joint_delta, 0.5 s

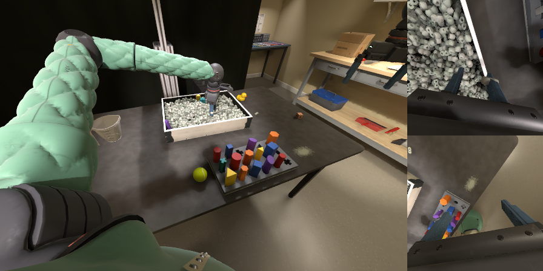R joints 91 45 -65 90 -90 115 -135, 834 -303 399, 0 0 -100, 0 -100 0, 110. L joints 111 48 -118 104 101 -75 -31, 779 265 164, 0 0 -100, -99 -14 1, 48. Torso joints 580. Base. Head 24 42. Camera 140 34 594, 67 30 -68, 41 -91 0

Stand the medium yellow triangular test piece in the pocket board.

R500500500501500500500500 L462493517342510482100500 B500500500
